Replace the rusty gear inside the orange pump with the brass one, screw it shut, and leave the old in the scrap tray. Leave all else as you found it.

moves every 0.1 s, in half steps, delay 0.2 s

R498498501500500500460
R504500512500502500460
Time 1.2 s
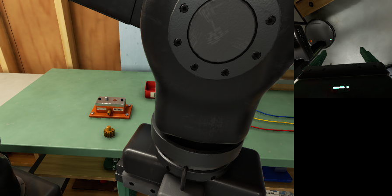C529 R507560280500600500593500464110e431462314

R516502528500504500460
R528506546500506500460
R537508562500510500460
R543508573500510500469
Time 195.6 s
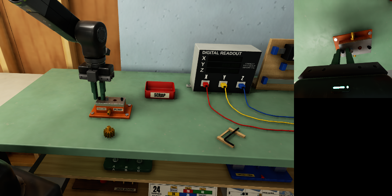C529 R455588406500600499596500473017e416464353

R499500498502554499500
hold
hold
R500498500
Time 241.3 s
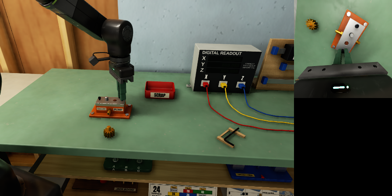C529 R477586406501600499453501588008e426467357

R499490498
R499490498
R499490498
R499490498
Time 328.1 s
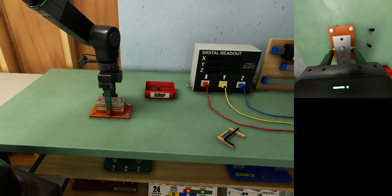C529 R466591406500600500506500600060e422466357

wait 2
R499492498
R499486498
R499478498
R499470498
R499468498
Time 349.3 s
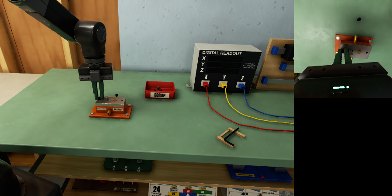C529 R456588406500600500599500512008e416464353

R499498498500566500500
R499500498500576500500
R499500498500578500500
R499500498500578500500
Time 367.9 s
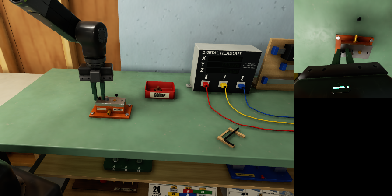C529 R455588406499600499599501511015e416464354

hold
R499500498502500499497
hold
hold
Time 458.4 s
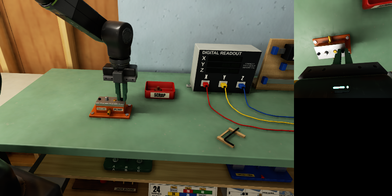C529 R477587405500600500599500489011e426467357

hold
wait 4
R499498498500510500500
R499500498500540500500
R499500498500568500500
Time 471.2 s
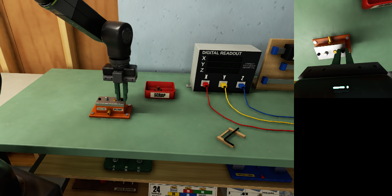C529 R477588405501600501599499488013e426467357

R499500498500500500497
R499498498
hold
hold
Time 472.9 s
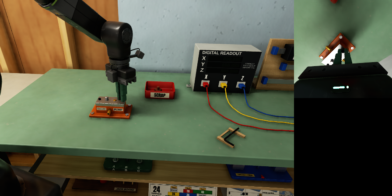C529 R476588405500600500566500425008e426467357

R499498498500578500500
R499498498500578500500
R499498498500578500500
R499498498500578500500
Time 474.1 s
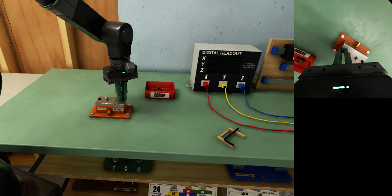C529 R476588405500600500412500452008e426467357

R499498498500568500500
R499498498500538500500
R499498498500512500500
hold
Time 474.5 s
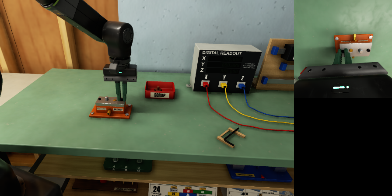C529 R476588405500600500400500507008e426468358

hold
R499498498500500500508
hold
hold
hold
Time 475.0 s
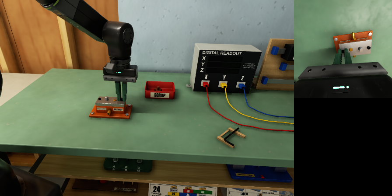C529 R476588405499600500401499512008e426468358

hold
hold
R499500498500486500500
R499500498500440500500
R499498498500400500500
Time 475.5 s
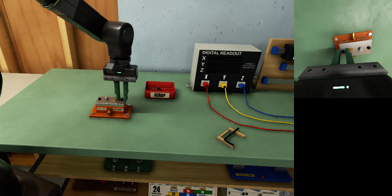C529 R476588405499600500401499511016e426468358

R499498498500384500500
R499498498500382500500
R499500498500382500500
R499500498500382500500
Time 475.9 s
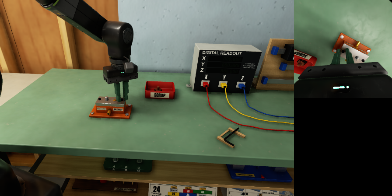C529 R476588405500600499419499441016e426468358

R499498498500382500500
R497498500500382500500
R497498500500382500500
R499498498500382500500
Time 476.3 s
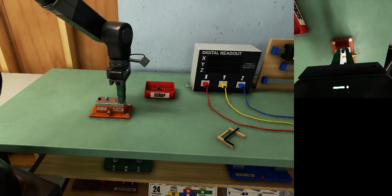C529 R476588405500600499495499400016e426467357

R500498497500382500500
R500500500500382500500
R498500501500382500500
R499498498500396500500
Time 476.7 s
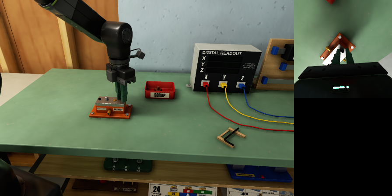C529 R476588405501600500575499434016e426467357

R499498498502442499500
R499498498502482499500
hold
hold
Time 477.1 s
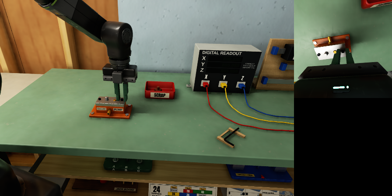C529 R476588405501600501599499488016e426467357

hold
R499500498500500500497
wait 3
R499498498500500500497
hold
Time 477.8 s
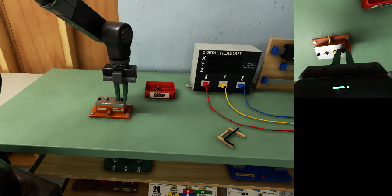C529 R476588405501600501599499488013e426467357

R500498500500500500497
hold
hold
hold
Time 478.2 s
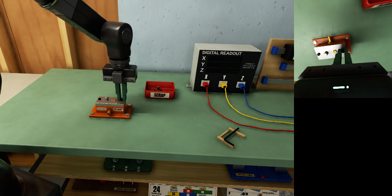C529 R476588405501600500599500488008e426467357

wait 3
R499500498
hold
hold
R499500498500510500500
R497500500500540500500
R497500500500568500500
R499498498500578500500
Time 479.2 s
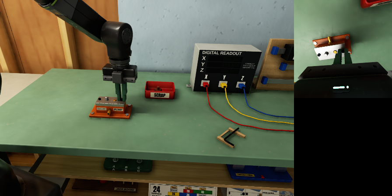C529 R476588405501600500598500481008e426467357

R499498498500578500500
R499498498500578500500
R499498498500578500500
R499498498500578500500
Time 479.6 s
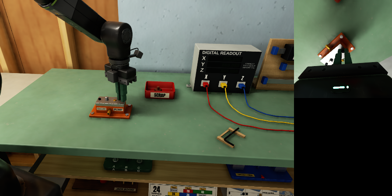C529 R476588405501600500572499430008e426467357

R499498498500578500500
R500498500500578500500
R500498500500578500500
R500498500502578499500
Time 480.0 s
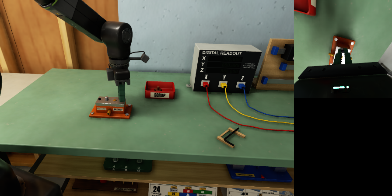C529 R476588405500600499520499402008e426467357

R499498498502578499500
R499498498500578500500
R499498498500580500500
R499498498500580500500
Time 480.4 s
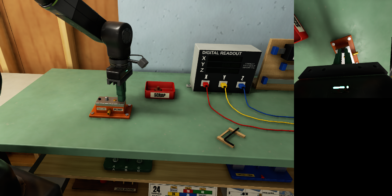C529 R476588405500600500462500408008e426467357

R499498498500578500500
R499498498500578500500
R499498498502578499500
R499498498502578499500
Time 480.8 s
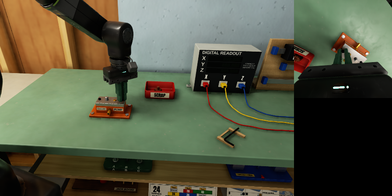C529 R476588405499600499416499446008e426468358

R499498498500578500500
R499498498500568500500
R499498498500538500500
R499498498500512500500
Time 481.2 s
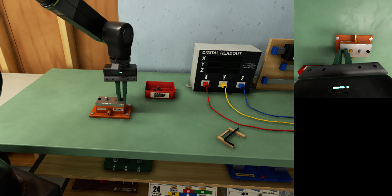C529 R476588406499600500400499501008e426468358

hold
hold
R499498498500500500508
hold
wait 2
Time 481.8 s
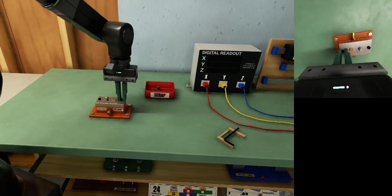C529 R476588406499600500401499512008e426468358

hold
hold
R499500498500486500500
R499500498500440500500
R499498498500400500500
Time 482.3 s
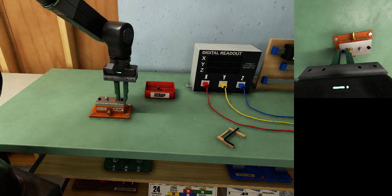C529 R476588406499600500401499512016e426468358

R499498498500384500500
R499498498500382500500
R499500498500382500500
R498500497500382500500
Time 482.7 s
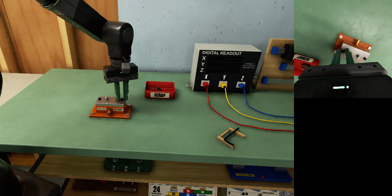C529 R476588405500600499413499451016e426468358

R499498498500382500500
R499498498500382500500
R499498498500382500500
R499498498500382500500
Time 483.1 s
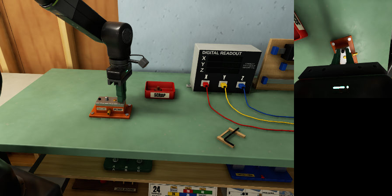C529 R476588405500600499484499401016e426467358

R500498500500382500500
R500500500500382500500
R498500501500382500500
R497498500500396500500
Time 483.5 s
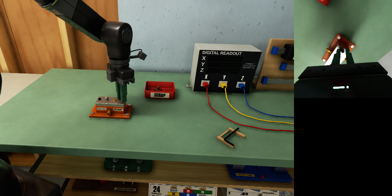C529 R476588405501600500567499426016e426467357

R499498498502442499500
R499498498502482499500
hold
R499500498
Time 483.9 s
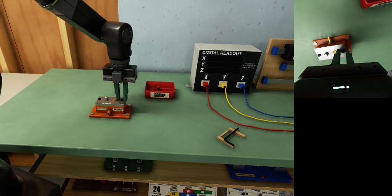C529 R476588405501600500599499487016e426467357

hold
hold
R499498498500500500497
hold
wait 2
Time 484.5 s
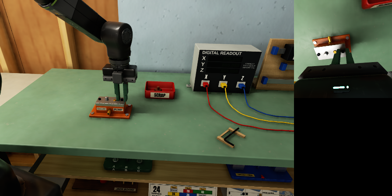C529 R476588405501600501599499488016e426467357

R499498498500500500497
hold
R499500498500500500497
hold
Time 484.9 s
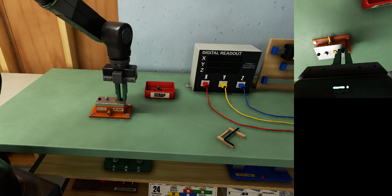C529 R476588405501600501599499488010e426467357

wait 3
R499498498
hold
hold
R499498498500510500500
R499498498500540500500
R499498498500566500500
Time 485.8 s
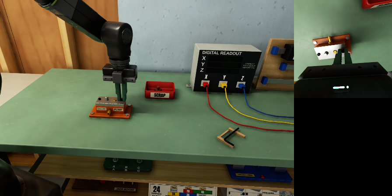C529 R476588405501600500599499487008e426467357

R499498498500578500500
R499498498500578500500
R499498498500578500500
R499498498500578500500
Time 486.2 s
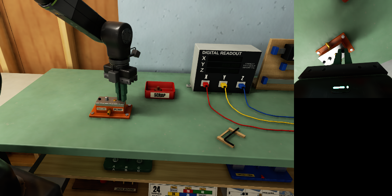C529 R476588405501600500581500441008e426467357

R499498498500578500500
R499498498500578500500
R499498498500580500500
R499498498500580500500
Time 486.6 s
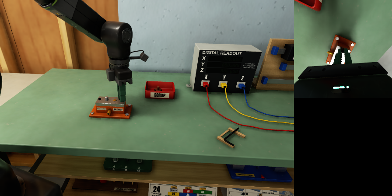C529 R476588405500600500534499406008e426467357

R499498498500578500500
R499498498500578500500
R499498498500578500500
R499498498502578499500
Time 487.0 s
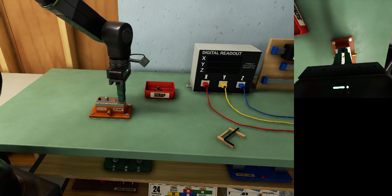C529 R476588405500600499475499403008e426468358

R499498498502578499500
R499498498500578500500
R499498498500578500500
R499498498500578500500
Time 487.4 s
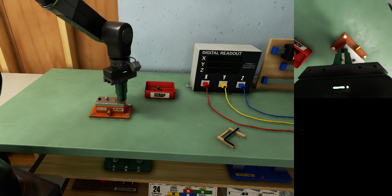C529 R476588405500600500425500434008e426467357

R499498498500578500500
R499498498500578500500
R499498498500570500500
R499498498500540500500
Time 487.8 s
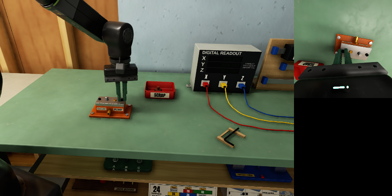C529 R476588406499600500401499487008e426468358

hold
hold
R499498498500500500508
hold
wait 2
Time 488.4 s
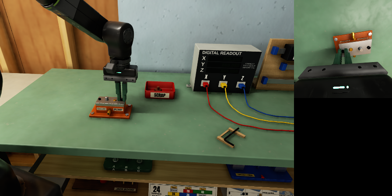C529 R476588406499600500401499513008e427468358

hold
hold
R499500498500486500500
R499500498500440500500
R499498498500400500500
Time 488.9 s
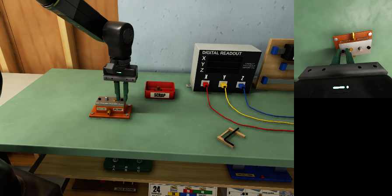C529 R476588406499600500401499513016e427468358

R499498498500384500500
R499498498500382500500
R499500498500382500500
R498500497500382500500
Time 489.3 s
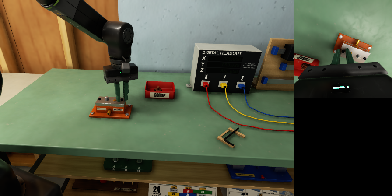C529 R476588405500600499413499451016e426468358

R499498498500382500500
R499498498500382500500
R499498498500382500500
R499498498500382500500
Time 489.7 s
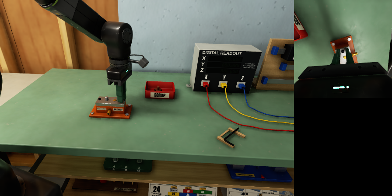C529 R476588405500600499484499401016e426467358

R498498501500382500500
R498500501500382500500
R500500500500382500500
R499498498500396500500
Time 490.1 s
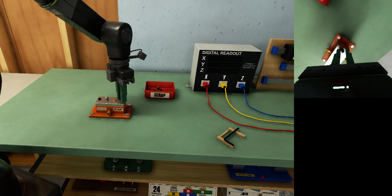C529 R476588405501600500567499426016e426467357

R499498498502440499500
hold
hold
hold
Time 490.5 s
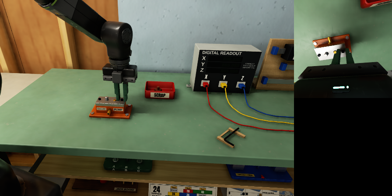C529 R476588405501600501599499487016e426467357

hold
R499498498500500500497
hold
hold
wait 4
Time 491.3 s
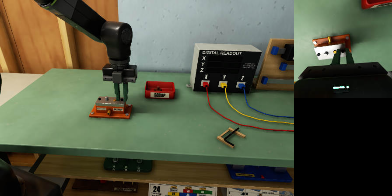C529 R476588405501600501599499488016e426467357

R497500500500500500497
hold
R499500498500500500497
hold
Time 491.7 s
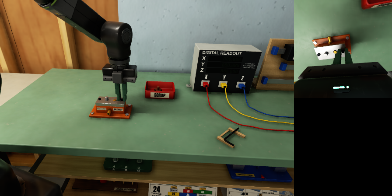C529 R476588405501600501599499488010e426467357

R499498498
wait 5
R499498498500510500500
R499498498500540500500
R499498498500566500500
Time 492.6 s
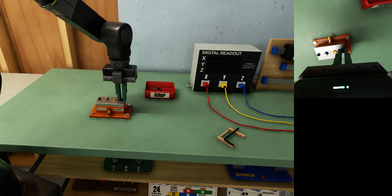C529 R476588405501600501599499487008e426467357

R499498498500578500500
R499498498500578500500
R499498498500578500500
R499498498500578500500
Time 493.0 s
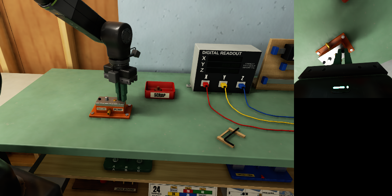C529 R476588405501600500581499441008e426467357

R499498498500578500500
R499498498500578500500
R499498498500578500500
R499498498500578500500
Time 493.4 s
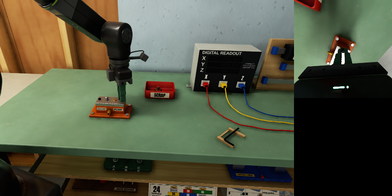C529 R476588405501600499534499406008e426467357

R499498498502580499500
R499498498502580499500
R499498498500578500500
R499498498500578500500
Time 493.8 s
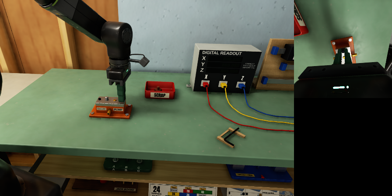C529 R476588405501600499475500403008e426468358

R499498498500578500500
R499498498500578500500
R499498498502578499500
R499498498502578499500
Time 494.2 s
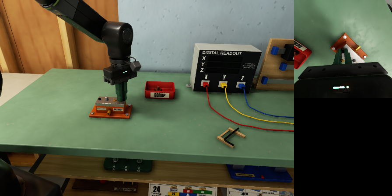C529 R476588405500600499425499434008e426468358

R499498498500578500500
R499498498500578500500
R499498498500568500500
R499498498500540500500
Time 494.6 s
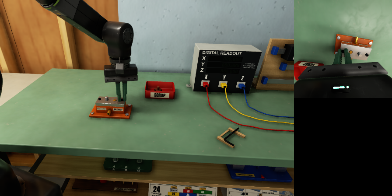C529 R476588405499600499401499488008e426468358

hold
hold
R499498498502500499508
hold
